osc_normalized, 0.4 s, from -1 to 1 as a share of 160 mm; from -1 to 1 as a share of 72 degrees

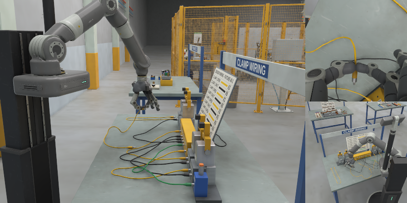R 242 554 984, 0 0 -100, 56 83 0, 0, tips 0 -13 158, 30 96 176, 0 8 160, -30 95 176. Base. Camera 933 -948 1409, -37 90 -22, 92 38 0

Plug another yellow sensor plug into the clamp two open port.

[0.284, 0.162, -0.178, -0.002, 0.000, 0.456, 0.99, 0.000, 0.000, 0.000, 0.000, 0.000, 0.000, 0.000, 0.000, 0.000, 0.000, 0.000, 0.000, 0.000, 0.000, 0.000]
